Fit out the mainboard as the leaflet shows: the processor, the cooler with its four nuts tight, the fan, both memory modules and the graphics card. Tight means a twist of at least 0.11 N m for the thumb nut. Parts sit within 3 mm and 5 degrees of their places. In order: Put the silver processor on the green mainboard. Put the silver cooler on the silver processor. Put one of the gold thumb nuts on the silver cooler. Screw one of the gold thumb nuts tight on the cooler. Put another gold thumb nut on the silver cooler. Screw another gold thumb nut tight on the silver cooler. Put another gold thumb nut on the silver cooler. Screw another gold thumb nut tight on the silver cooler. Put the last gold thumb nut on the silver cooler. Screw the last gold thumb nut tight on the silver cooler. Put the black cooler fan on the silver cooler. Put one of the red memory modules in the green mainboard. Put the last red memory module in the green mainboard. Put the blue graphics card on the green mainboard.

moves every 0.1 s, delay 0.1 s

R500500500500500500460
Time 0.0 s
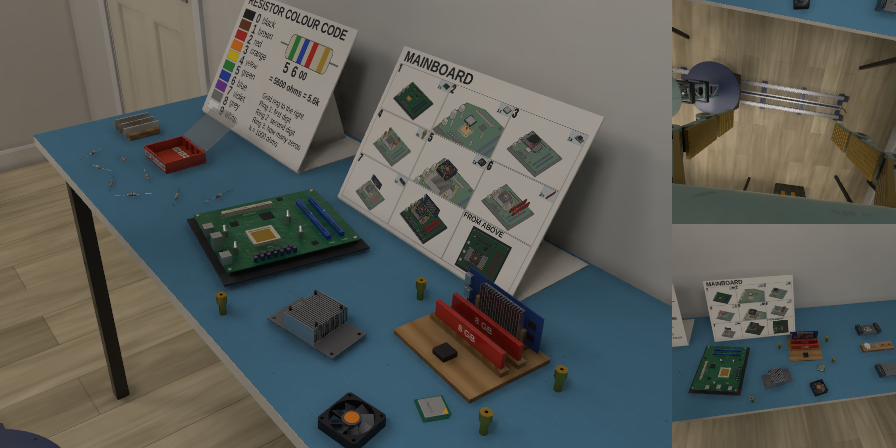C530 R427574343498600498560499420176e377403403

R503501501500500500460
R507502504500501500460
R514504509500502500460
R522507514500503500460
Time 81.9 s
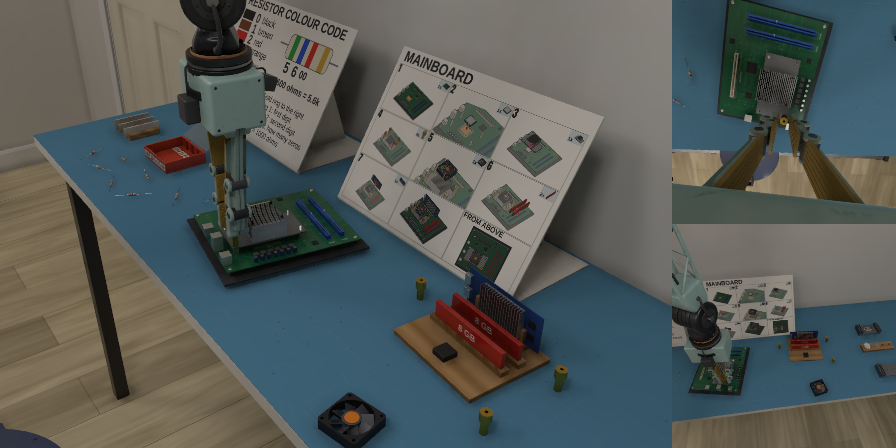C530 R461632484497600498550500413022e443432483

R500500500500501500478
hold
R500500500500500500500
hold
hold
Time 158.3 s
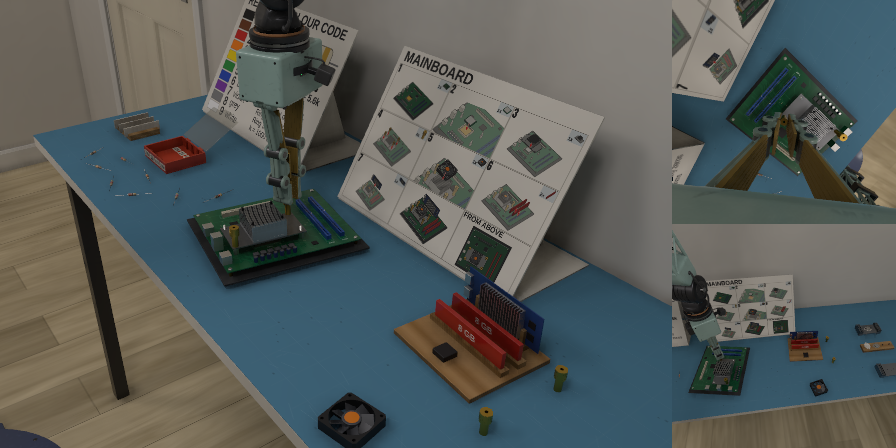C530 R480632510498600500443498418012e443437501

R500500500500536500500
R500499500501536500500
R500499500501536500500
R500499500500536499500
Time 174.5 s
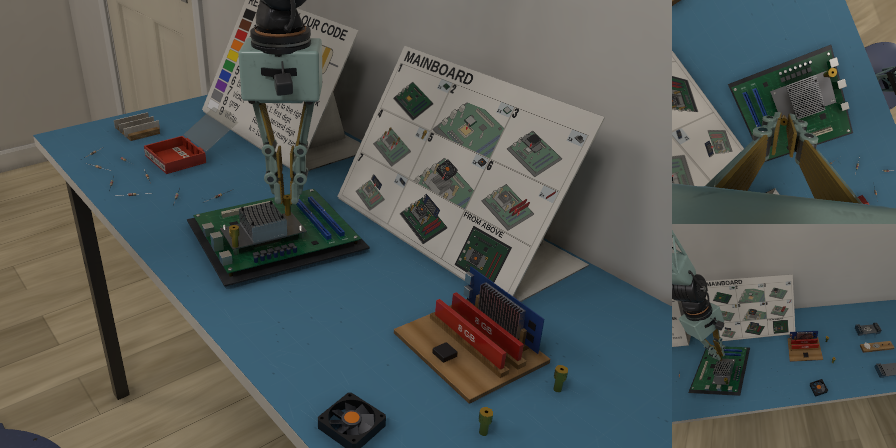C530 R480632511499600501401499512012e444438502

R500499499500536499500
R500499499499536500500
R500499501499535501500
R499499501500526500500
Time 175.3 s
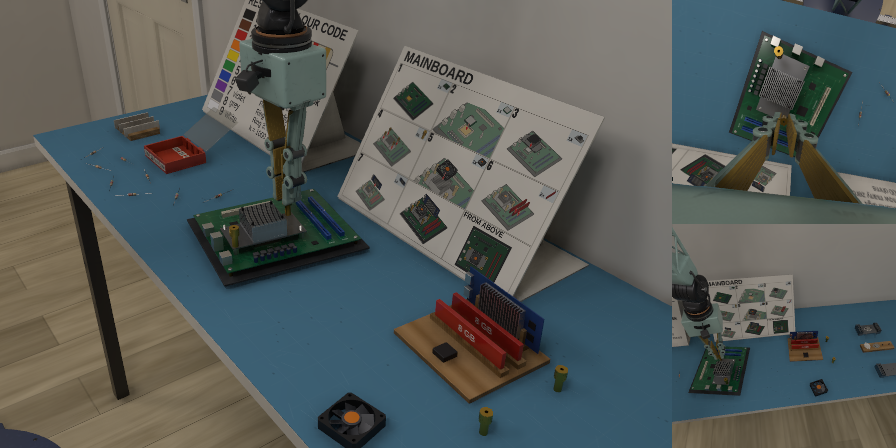C530 R481632511501600501437500577012e444438501

R500500500500500500509
hold
hold
hold
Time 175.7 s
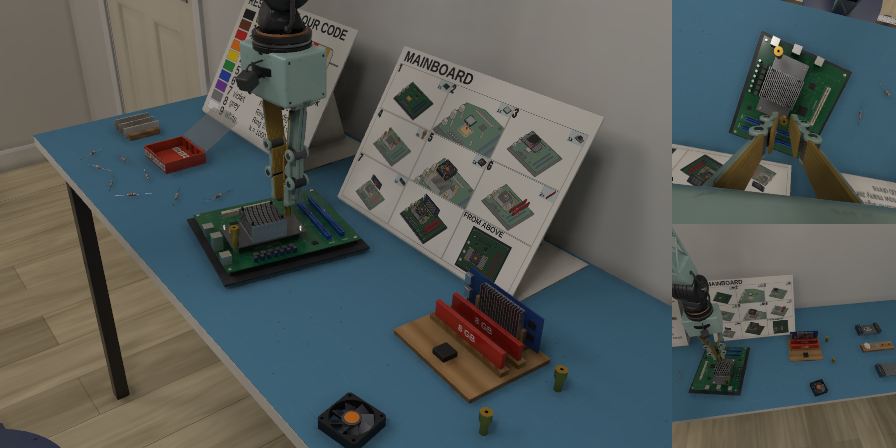C530 R481632511501600501437500577022e444438501

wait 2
R500500500500496500500
R500500500500483500500
R500500500500470500500
R500500500500464500500
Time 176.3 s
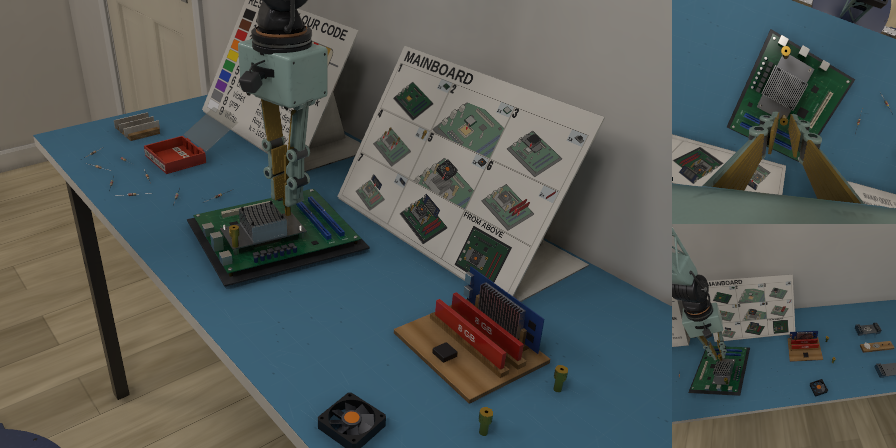C530 R481632511501600501425500566022e444438501

R500500500500463500500
R500500500500464500500
R500500500500464500500
R500500500500464500500
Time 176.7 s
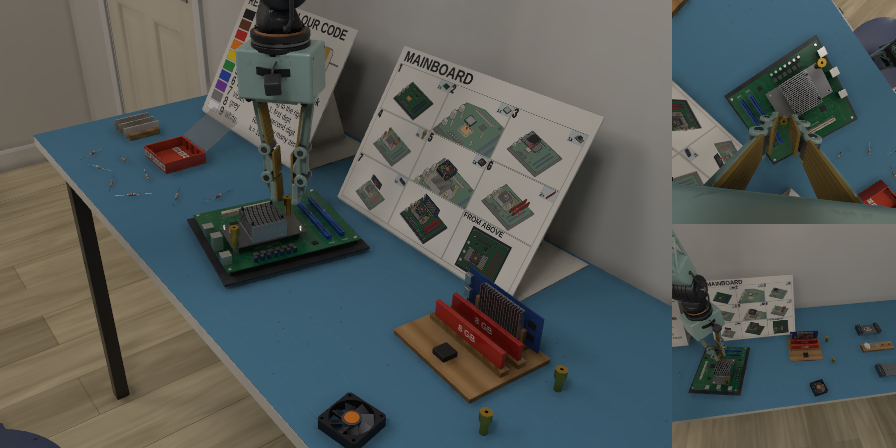C530 R480632511500600501402500519022e444437501

R500500500500464500500
R500500499500464500500
R501500499500464500500
R501500500500464500500
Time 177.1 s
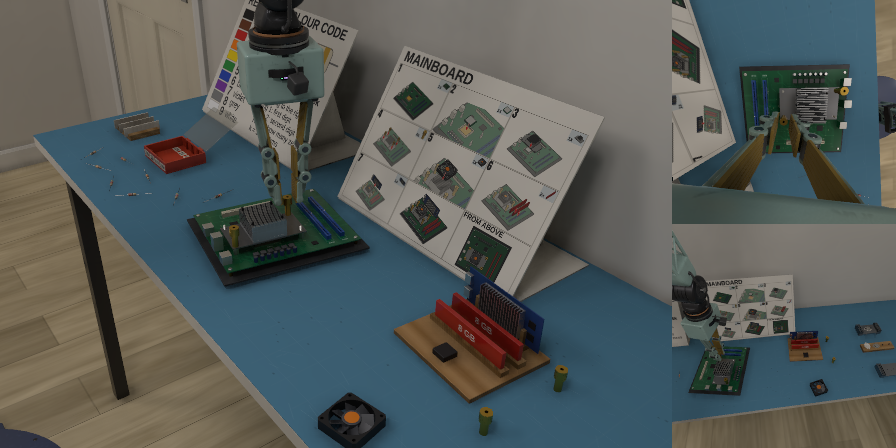C530 R480632510499600501406500467022e443437501

R500500501500464500500
R500500500499465500500
R500500500499465500500
R500500500500464500500
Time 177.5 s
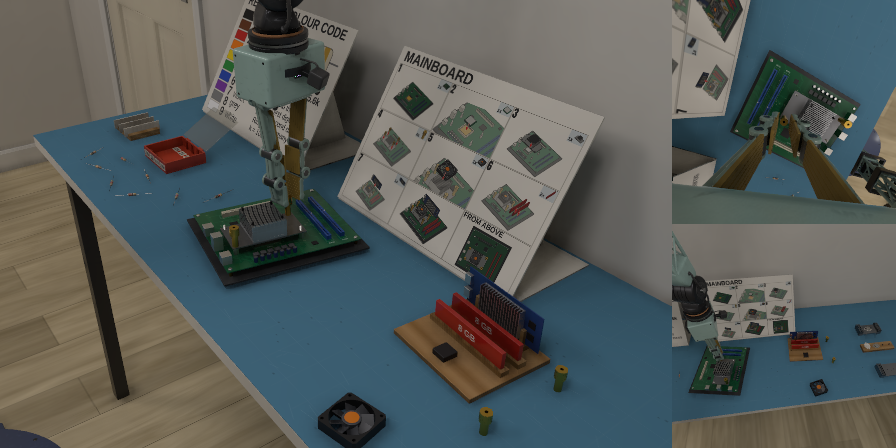C530 R480632510499600500435499424022e443437501

R500500500500464500500
R500500500500464500500
R499500500500464500500
R499500499500464500500
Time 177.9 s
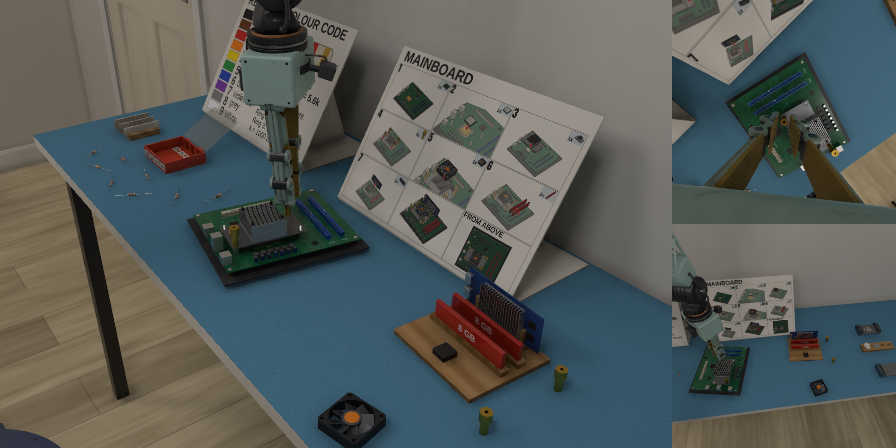C530 R481632509499600499482499402022e443437501

R500500500500464500500
R501500500500464500500
R500500500500464500500
R500500500500464500500
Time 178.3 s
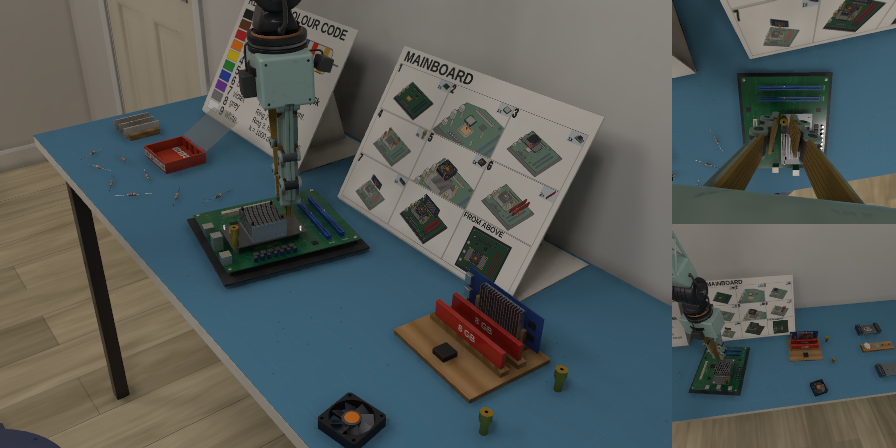C530 R481632509500600499534499406022e443437500

R500500500500471500500
R500500500500485500500
R499500500500496500500
hold
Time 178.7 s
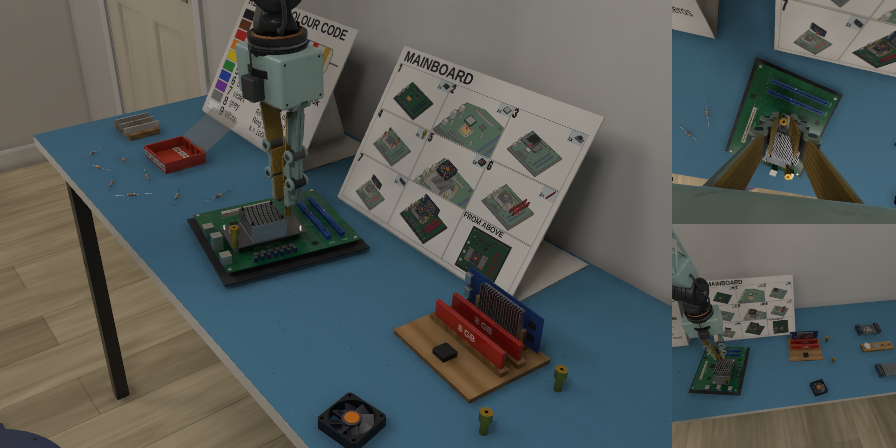C530 R481632509500600499564499423022e444437500

R500500500
hold
hold
R500500500500500500478
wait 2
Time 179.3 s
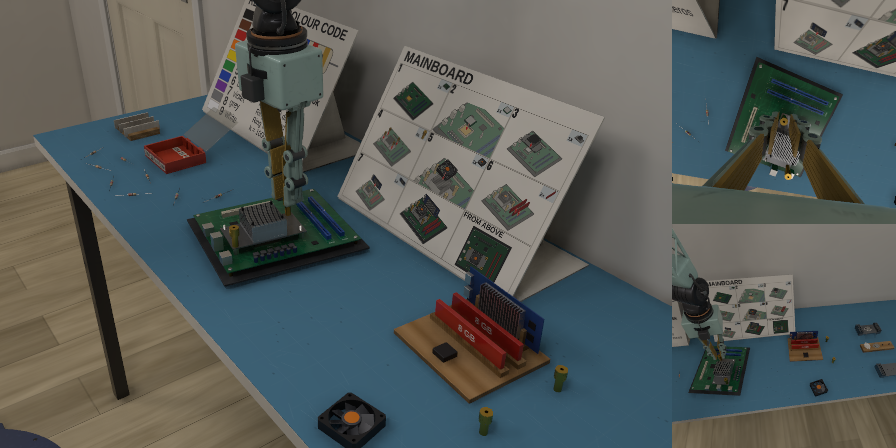C530 R481632509500600499563499423022e443437500

hold
hold
hold
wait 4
R500500500500507500500
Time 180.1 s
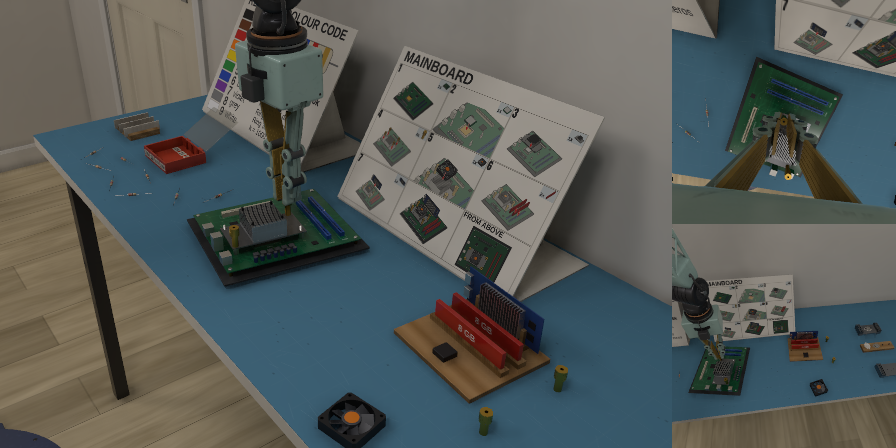C530 R481632509500600499563499423012e443437500

R500500500500520500500
R500500500500531500500
R500500500500536500500
R500500500500536500500
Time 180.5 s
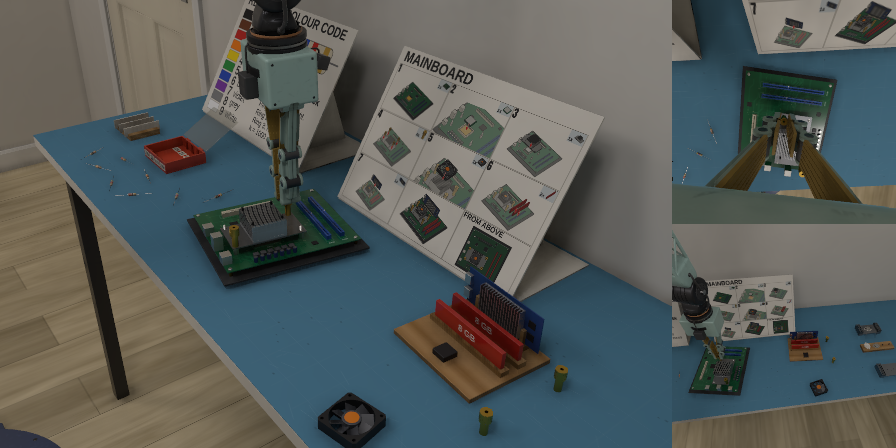C530 R481632509500600498536499407012e443437501

R500500500501536500500
R500500500501536500500
R500500500501537500500
R500500500500536500500
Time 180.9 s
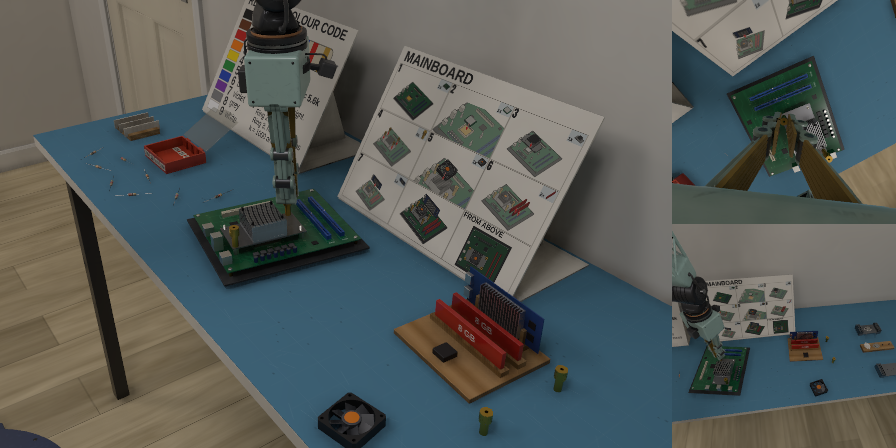C530 R480632509499600499484499401012e443437501

R500500500500536500500
R500500500501536500500
R500500500501536500500
R500500500500536500500
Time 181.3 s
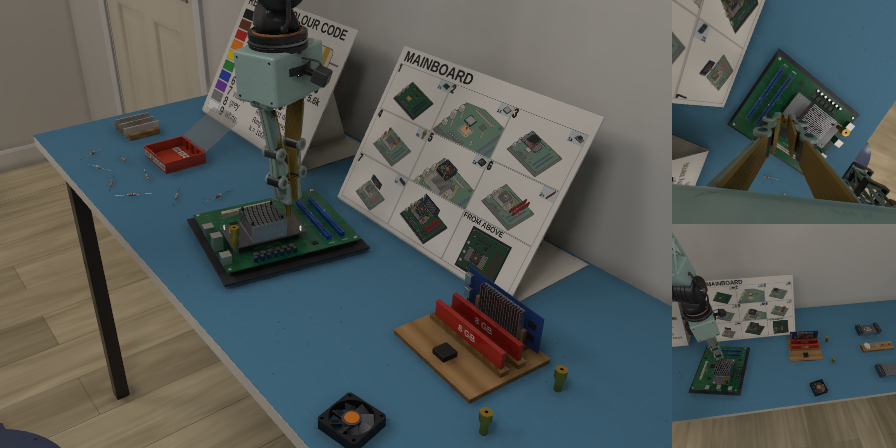C530 R480632510499600500436499423012e443437501

R500500500499536500500
R500500500500536500500
R500500500501536499500
R500500500501536499500
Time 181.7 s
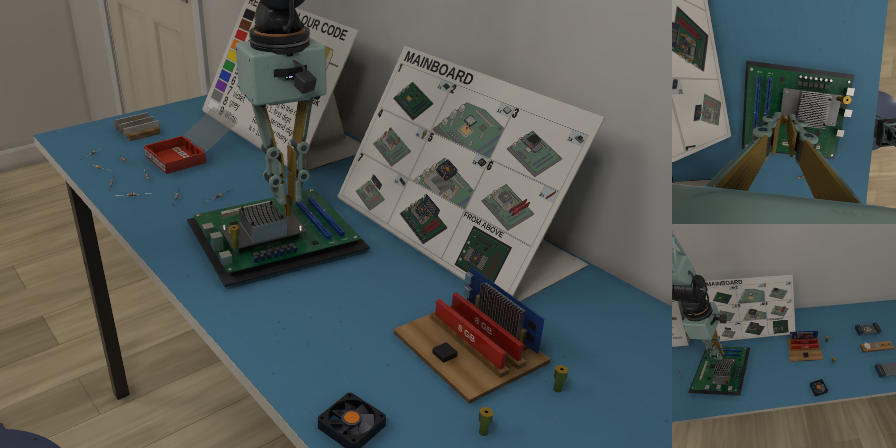C530 R480632510499600501406499466012e443437502

R501500500500536499500
R501500501500536500500
R501500501500536500500
R500500501500536500500
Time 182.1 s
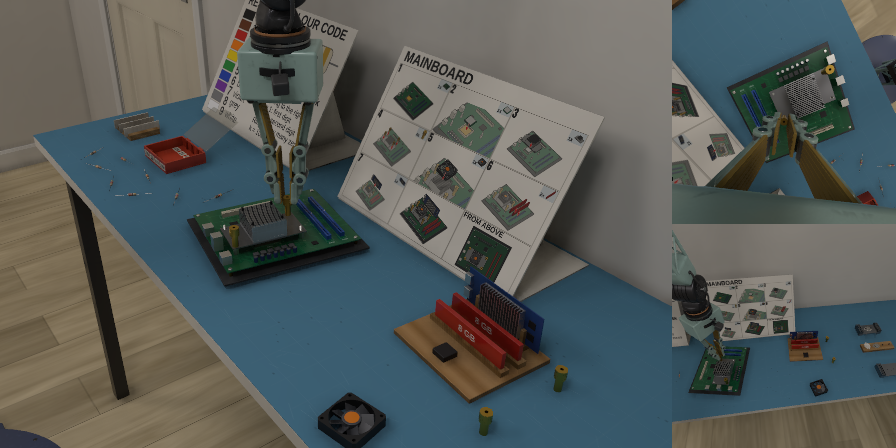C530 R480632511500600501402499517012e444438502

R499500500501537499500
R499499500501537499500
R499499500500536500500
R500499500499527501500
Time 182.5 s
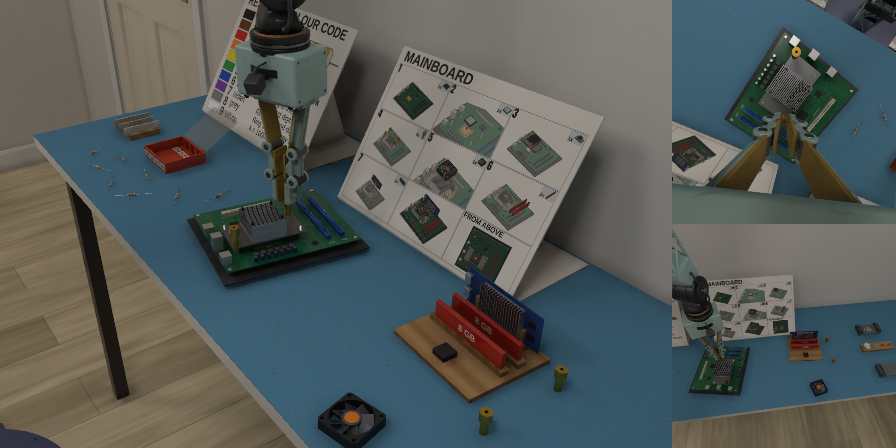C530 R481632511501600502424500565012e444437501

hold
hold
R500500500500500500514
R500500500499500501509
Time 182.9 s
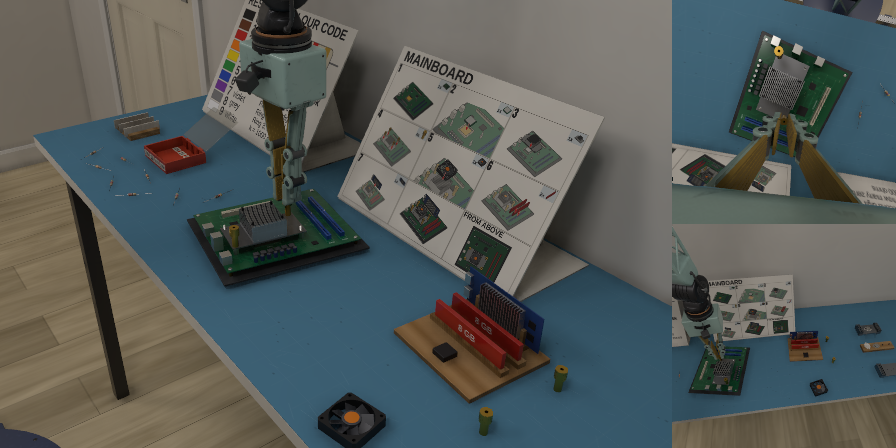C530 R481632511501600502437499577012e444438501

hold
hold
hold
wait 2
R500500500500500499500
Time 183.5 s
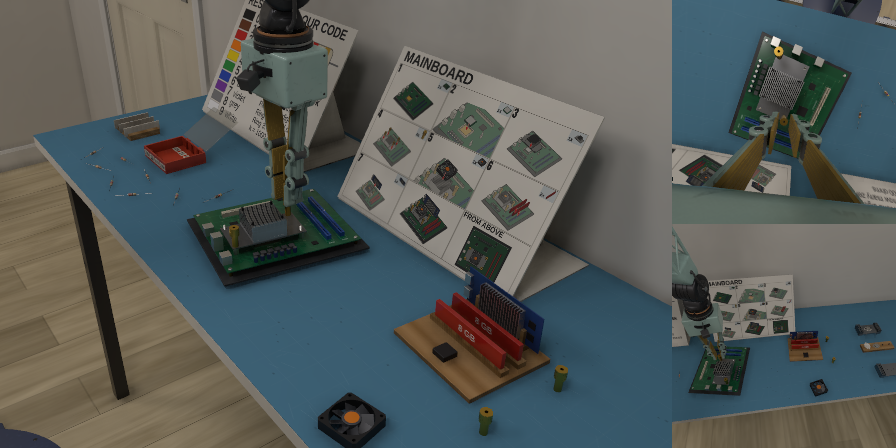C530 R481632511500600501437500577022e444438501

R500500500501500498500
R500499500
R500499499501500499500
hold
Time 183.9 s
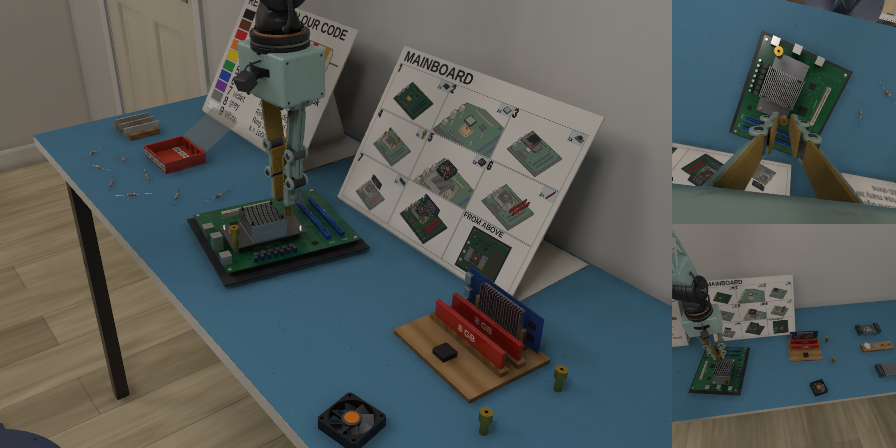C530 R481632511502600502436500577022e444437501

hold
hold
R500500500500498500500
R500500500500486500500
R500500500500472500500
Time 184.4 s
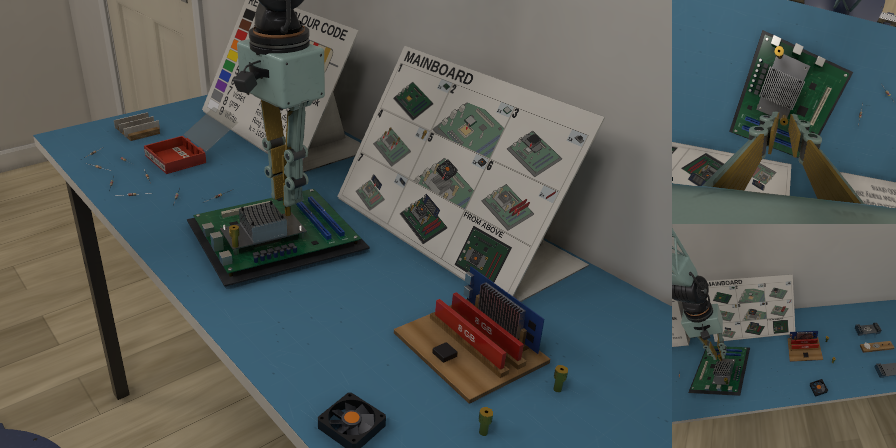C530 R481632511502600502436500577022e443437501

R501500500500465500500
R501500500500464500500
R500500501500464500500
R500500501500464500500
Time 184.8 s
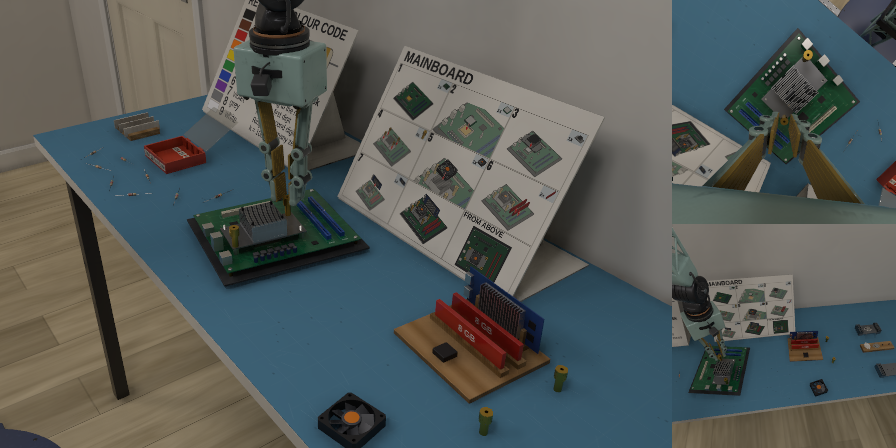C530 R481632511501600503409500541022e444437501

R500500500500464500500
R500500499500464500500
R499500500499464500500
R500500500499464500500
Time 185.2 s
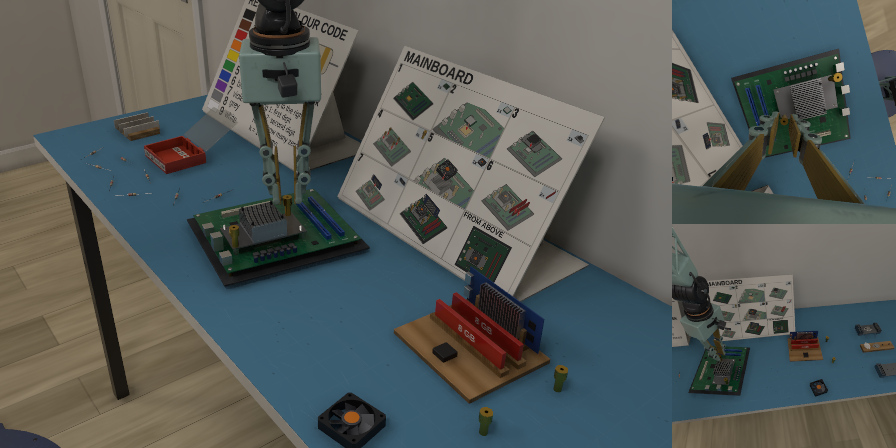C530 R480632510500600503401500489022e444437500

R500500500500464501500
R500500499500464501500
R500500500500464500500
R500500501500464500500
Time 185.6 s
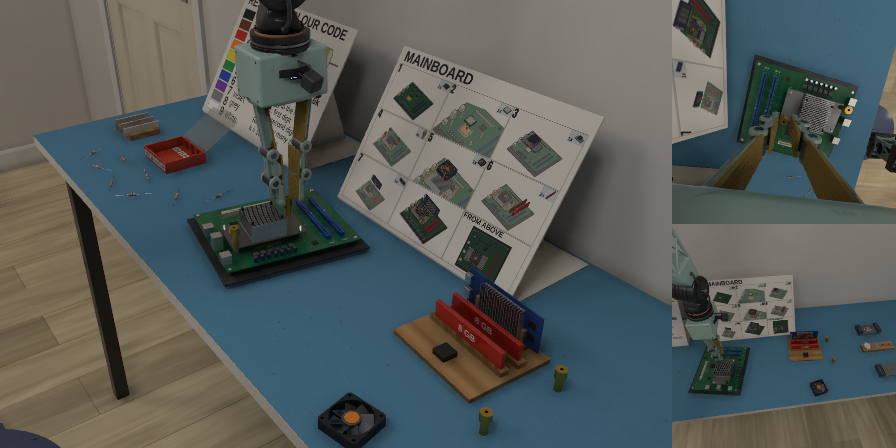C530 R480632510498600502420499440022e444437500

R500500500500464500500
R500500500500464500500
R500500500500464500500
R500500500500464500500
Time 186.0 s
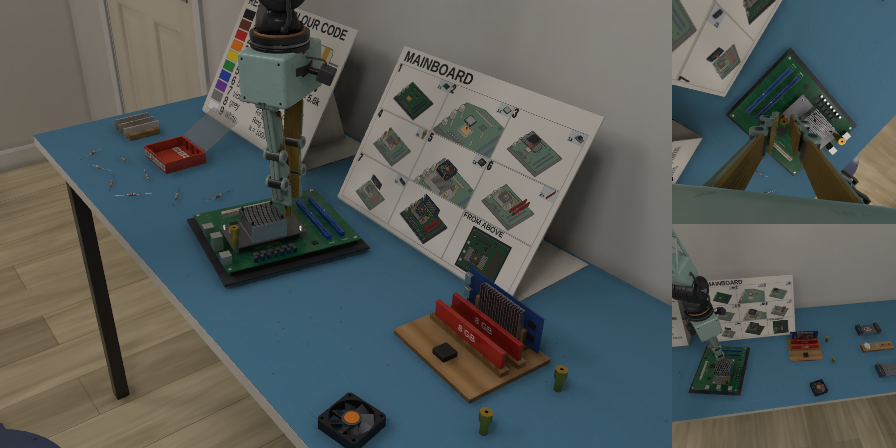C530 R480632509497600500461499408022e444437501

R501500500500464500500
R500500500500465500500
R500500500500464500500
R500500500499464500500
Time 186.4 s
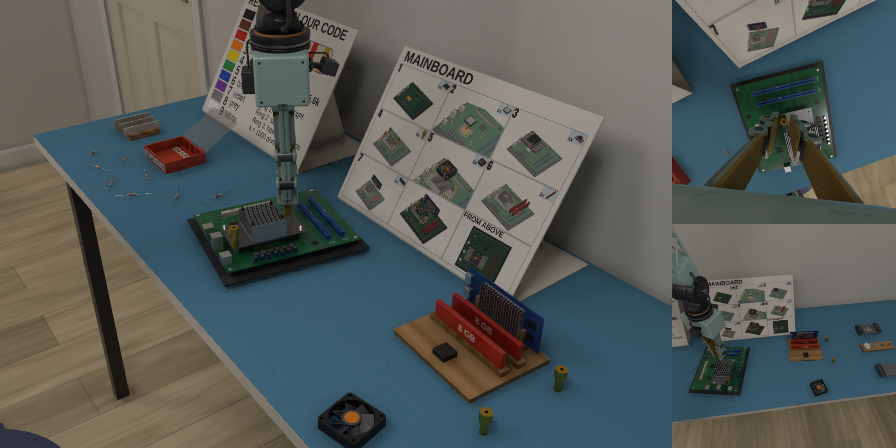C530 R481632509498600499512499401022e444437500

R500500500499464500500
R500500500500468500500
R500500500500482500500
R500500500500494500500
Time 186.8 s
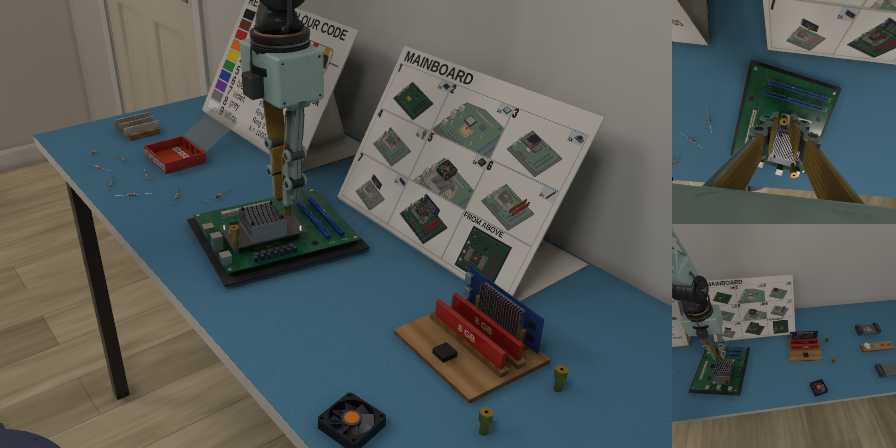C530 R481632509498600497559499420022e444437501

R500500500
hold
hold
hold
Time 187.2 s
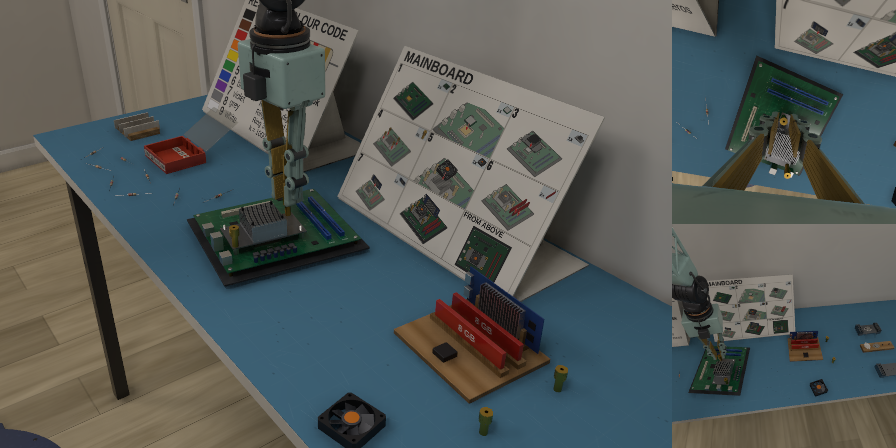C530 R481632509499600497564499423022e444437501

R500500500500501500478
hold
R500500500500500500500
hold
hold
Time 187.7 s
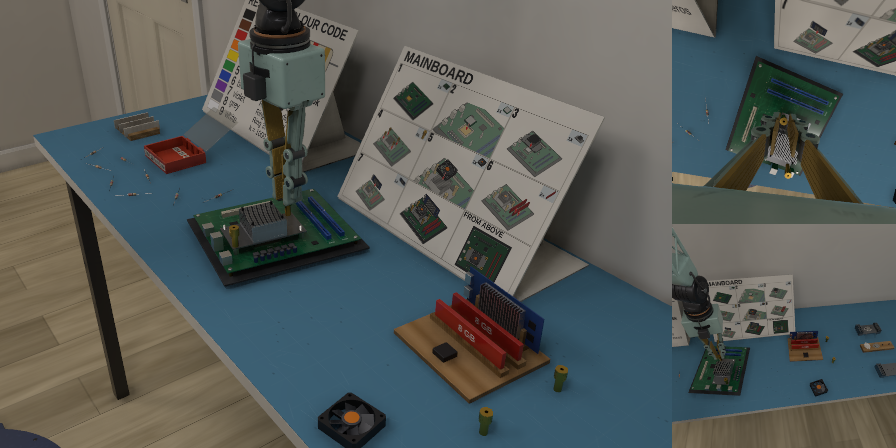C530 R481632509498600497563499423013e444437501

hold
hold
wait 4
R500500500500504500500
R500500500500517500500
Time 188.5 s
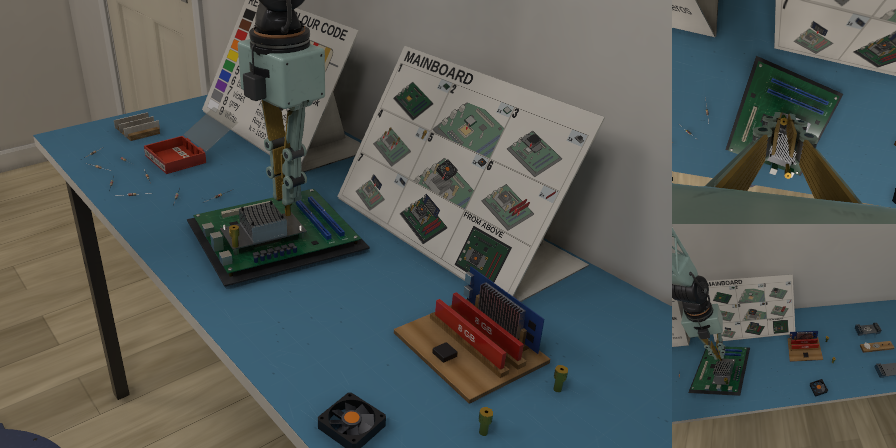C530 R481632509499600497563499422012e444437501

R500500500500530500500
R500500500500536500500
R500500500500536500500
R500500500500536500500
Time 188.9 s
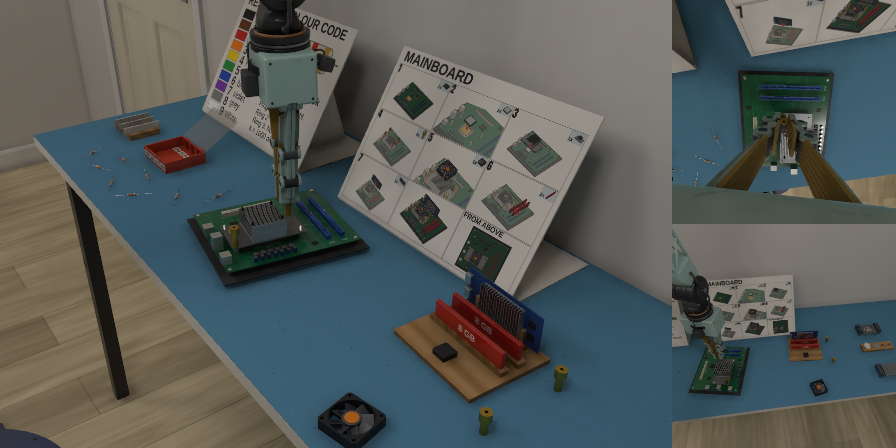C530 R481632509498600498525499403012e444437501

R500500500500536500500
R500500500500536500500
R500500500500536499500
R500500500500536499500
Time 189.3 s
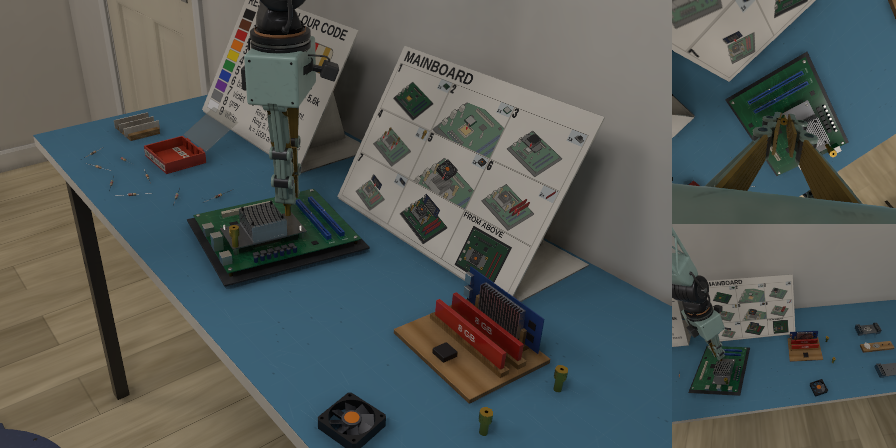C530 R480632509497600500473499404012e444437501

R500500500500536500500
R500500500501536501500
R500500500501536500500
R500500500500536499500
